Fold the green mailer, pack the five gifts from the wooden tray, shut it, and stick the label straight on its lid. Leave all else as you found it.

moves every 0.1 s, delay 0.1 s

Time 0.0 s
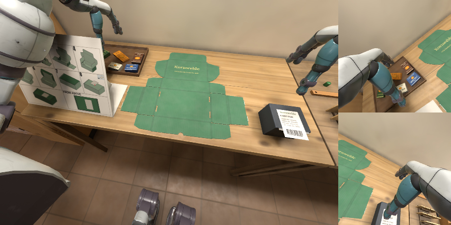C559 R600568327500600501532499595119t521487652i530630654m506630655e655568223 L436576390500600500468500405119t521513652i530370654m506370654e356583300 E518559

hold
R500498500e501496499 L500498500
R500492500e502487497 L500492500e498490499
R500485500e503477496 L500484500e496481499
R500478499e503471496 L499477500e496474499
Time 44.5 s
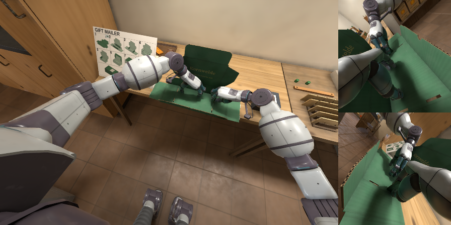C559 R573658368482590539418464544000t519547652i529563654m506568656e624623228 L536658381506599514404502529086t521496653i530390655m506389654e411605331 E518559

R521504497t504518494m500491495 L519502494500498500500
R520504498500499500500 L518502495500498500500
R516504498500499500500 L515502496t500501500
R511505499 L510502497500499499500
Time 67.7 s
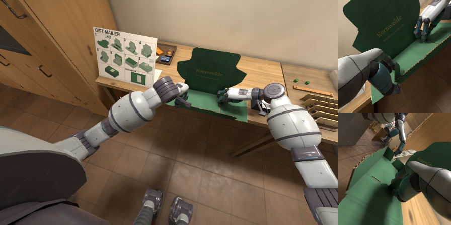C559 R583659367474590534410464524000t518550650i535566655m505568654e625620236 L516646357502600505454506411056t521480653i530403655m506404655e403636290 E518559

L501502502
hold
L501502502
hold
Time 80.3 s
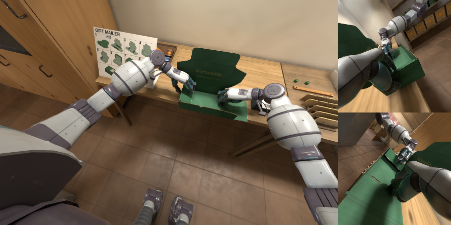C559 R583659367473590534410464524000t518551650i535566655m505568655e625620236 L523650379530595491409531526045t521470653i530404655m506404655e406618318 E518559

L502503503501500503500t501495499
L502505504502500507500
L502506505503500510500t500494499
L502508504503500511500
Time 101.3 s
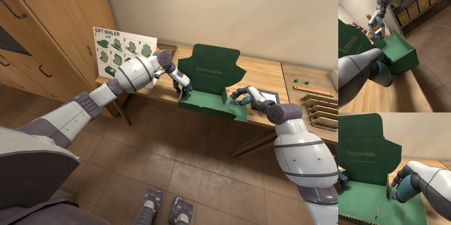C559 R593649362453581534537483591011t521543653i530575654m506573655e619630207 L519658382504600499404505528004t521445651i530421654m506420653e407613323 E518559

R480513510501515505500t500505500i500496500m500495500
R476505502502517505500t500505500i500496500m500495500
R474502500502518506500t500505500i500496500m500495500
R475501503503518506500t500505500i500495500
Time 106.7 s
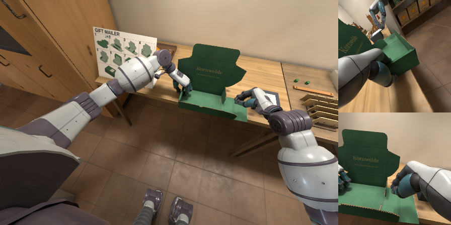C559 R591635347466584541540474588000t521555652i530567655m506562653e621628193 L519658382505600499404505528004t521445651i530421654m507420653e407613323 E518559

R489511467504494485500t501496499i500504499m499512501
R484516451505491477500t501479501i500518501m499526503
R481518445506490474500t500466502i500522501m500530503
R481523446505489475500t500470501i500520500m500517499
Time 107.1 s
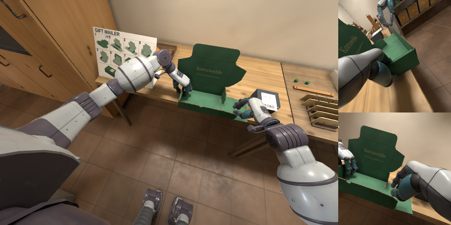C559 R586640330486589544521459589028t522536653i530582655m505586656e620624175 L519658382505600499404505528004t522445651i530421654m507420653e407613323 E518559

R483529453505490478500i500514500m500510499
R491535473503494486500t500494500m500505499
R497538493500497494500
R506527514497499498500
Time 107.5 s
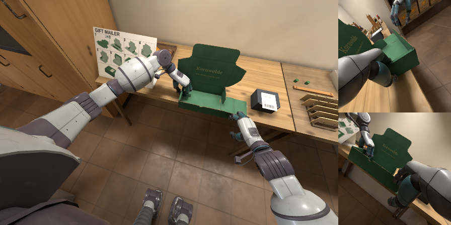C559 R582653318501588547503453588056t521519653i530596655m506596654e614623160 L519658383505600499404505527004t521445651i530421654m507420653e408613323 E518559

R510512526495500500500e518501532
R511499533492500500500e528497547
R508494535488500501500e529496556
R502491536485500501500
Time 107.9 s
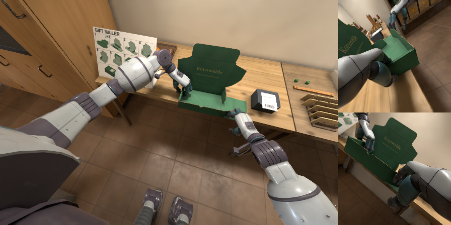C559 R586655329501592538503462592056t521519654i530596655m506596654e622623176 L518658382504600499404505528004t522445651i530421654m507421653e407613323 E518559

R494491535484500501500
R484491532484501501500
R477492527484503500500
R471493520486505500500i500502499
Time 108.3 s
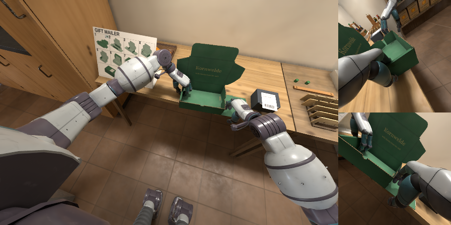C559 R582652339500598520504480598056t521519654i530595655m506596654e625624195 L518658382504600499404504527004t522445651i530421654m507421653e407613323 E518559

R471495514488506501500
R481497507492504501500
R492499503
hold
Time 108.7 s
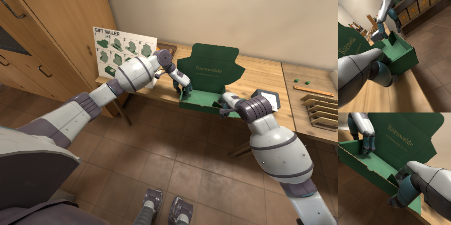C559 R573650344500600506511494599057t521519654i530597654m506596654e619630215 L519658382505600499404505527004t522445651i530421654m507421653e408613322 E518559

hold
hold
R494500502500501500500t500504499i500501500m500497500
R489499503500503500500t500508499m500493500
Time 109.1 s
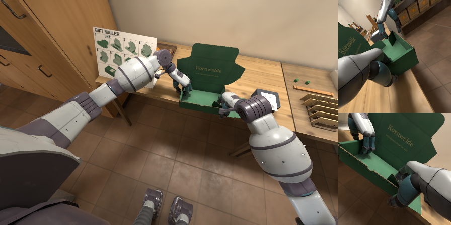C559 R573650344500600506512494599056t521520653i530597654m506595654e618631215 L518658382504600499404505527004t522445651i530421654m507421653e407613323 E518559

R485500504500503500500t500511500i500501501m500490500
R485502505500504500500t500510500m500490500
R486503504500504500500t500509500m500490500
R487503502500503500500t500508500m500495500
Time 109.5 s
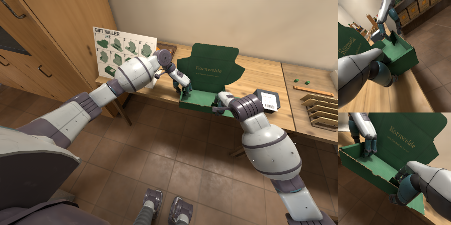C559 R567650345500600506517494598038t522533653i530599655m506583654e612634219 L519658382505600499404505527004t522445651i530421654m507421653e407613323 E518559

R489502501500503500500t500502500m500499500
R492502500t500502500m500501500
R496501500t500502500
Rt500504499i500496499m500497499
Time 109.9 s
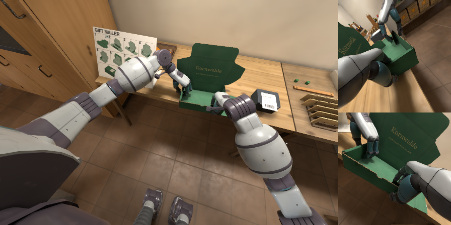C559 R563651345500600506520494598034t522537653i530599655m506583655e609636220 L519658382505600499404505527004t522445651i530421654m507421653e407613323 E518559

Rt501512496i500489498m500493498
R500501501t502521493i500484498m501491497
Rt502520493i500486498m501491497
Rt501513496i500491499m500492498
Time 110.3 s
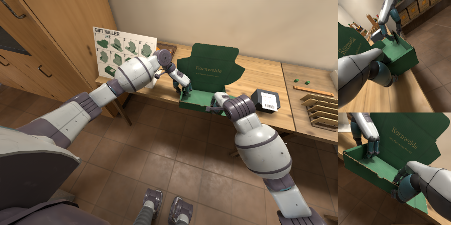C559 R563651345500600506520494598008t522551649i530583653m506576653e609636220 L518658382505600499404505527004t522445651i529421654m507421653e407613323 E518559

R500500501500501500500t502511496i500494499m500492498
Rt502513496
R500500501t503515495i500494498m500490497
R499500500t502512496i500496499 L500508499500501501500
R498500498500502500500t502509497i500498499m501491497 L500508499500502501500
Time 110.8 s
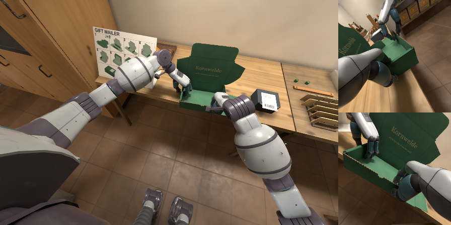C559 R563651345500600506520494598006t522551650i530580652m505575654e609636220 L519658382505600499404505527004t522445651i529421654m507421653e407613323 E518559

R496501496500504500500t502506498i500501500m501493498 L499508499500503501500
R494501494499505500500t502503500i500503501m501494499 L499508499501503502500
R492501493499505500500t501501500i500504501 L499508499501503502500
R492501493499505500500t501499500i500504501m500495498e493504499 L499508499500503501500
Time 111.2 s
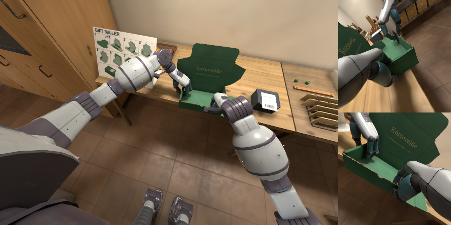C559 R562651343501600506525494597008t522550651i530582653m506575655e606638219 L519658382504600499405504530004t522445651i530421654m507421653e408613323 E518559

R493502494500505500500t501498501i500504501 L499508499500503501500
R494502496500504499500t501497501i500503501m500497499
Rt500499501
R498501499499501500500 L499508500501501501500
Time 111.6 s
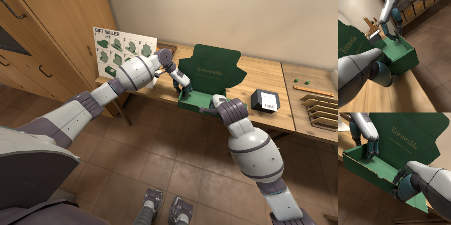C559 R559651341501600506531494595013t523546652i530586654m506574654e603640219 L519658382504600498406505533004t522445651i530421654m507421653e409613324 E518559

Rt499499500i500501500
hold
Rt499498500i500501500
Rt499491501i500492500m500506500
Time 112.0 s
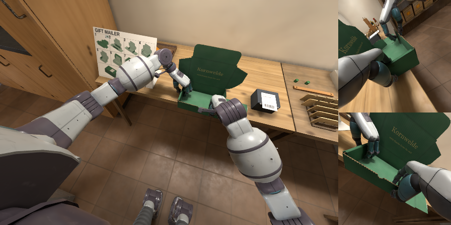C559 R559651341501600505531495595015t522545652i530587654m506574654e603640219 L519658382505600499406505534004t522445651i530421654m507421653e409612324 E518559

R500500501t500488501i500496500m500511500
R500500501t500487501i500501500m500516500
Rt500490500i500506500
Ri500505500m500504500
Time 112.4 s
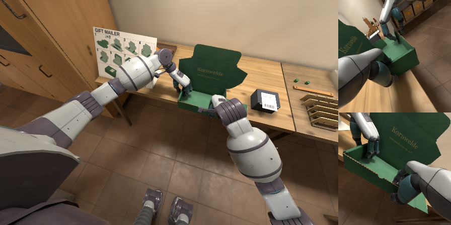C559 R559651341501600505531495595037t521531653i530587654m506589654e603640219 L519658382505600499406505534004t522445651i530421654m507421653e409612324 E518559

Ri500503500
R500498501i500502500m500498500
R500485501
R501471500501500500500
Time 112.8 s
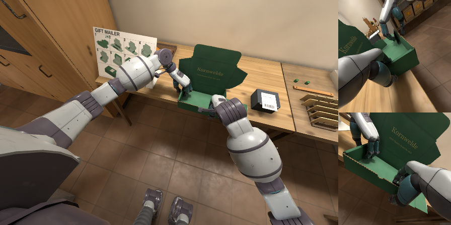C559 R559649341501600505531495595041t521528653i530590655m506588654e603640220 L519658382505600499406505534004t522445651i530421654m507421653e409612324 E518559

R506463497503502501500i500499500
R514466492505504504500i500498500
R530478484509508507500i500498500e515496464
R542491476514512510500e517495433
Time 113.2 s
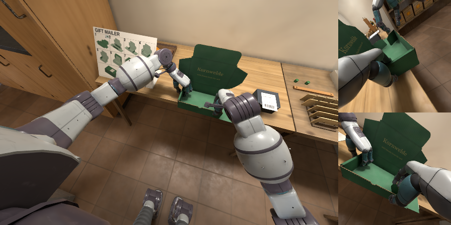C559 R564636337497599513537489592040t521528653i530589655m506588654e607638217 L519658382505600498406505534004t522445651i530421654m507421653e409612324 E518559

R548504471518516513500e522487411
R547512469520517514500e528474405
R541520472520516514500e524468411
R531528477519515513500e497482421
